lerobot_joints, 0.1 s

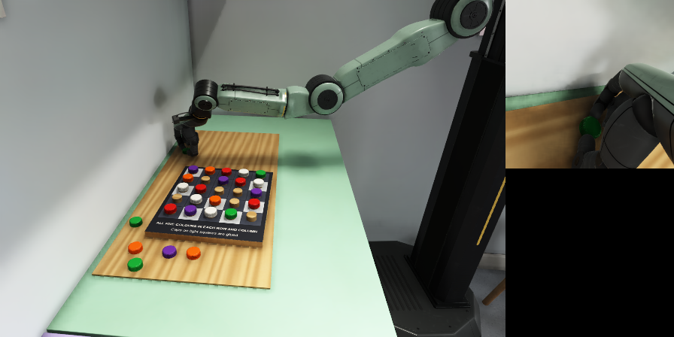R joints -1 52 45 -31 -76 59, 851 -85 4, 0 0 -100, 56 -83 0, 15, tips 22 32 129, 23 78 130, 8 52 88, -13 49 78. Torso joints 539. Base. Camera 672 979 527, -4 -87 -48, -100 4 1
{"j1.pos": -0.6, "j2.pos": 51.9, "j3.pos": 44.6, "j4.pos": -31.2, "j5.pos": -76.3, "j6.pos": 58.6, "grip.pos": 13, "thumb_x.pos": 22.2, "thumb_y.pos": 31.5, "thumb_z.pos": 128.6, "index_x.pos": 23.3, "index_y.pos": 78.0, "index_z.pos": 129.9, "middle_x.pos": 8.0, "middle_y.pos": 52.4, "middle_z.pos": 87.7, "ring_x.pos": -13.2, "ring_y.pos": 48.5, "ring_z.pos": 78.0, "t1.pos": 538.8, "forward.pos": 0.0, "left.pos": 0.0, "turn_left.pos": 0.0}

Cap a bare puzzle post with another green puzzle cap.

{"j1.pos": -0.6, "j2.pos": 51.9, "j3.pos": 46.1, "j4.pos": -31.0, "j5.pos": -77.5, "j6.pos": 57.8, "grip.pos": 9, "thumb_x.pos": 22.2, "thumb_y.pos": 34.5, "thumb_z.pos": 127.6, "index_x.pos": 23.2, "index_y.pos": 75.8, "index_z.pos": 129.2, "middle_x.pos": 8.1, "middle_y.pos": 52.4, "middle_z.pos": 83.7, "ring_x.pos": -13.2, "ring_y.pos": 48.5, "ring_z.pos": 74.0, "t1.pos": 538.8, "forward.pos": 0.0, "left.pos": 0.0, "turn_left.pos": 0.0}
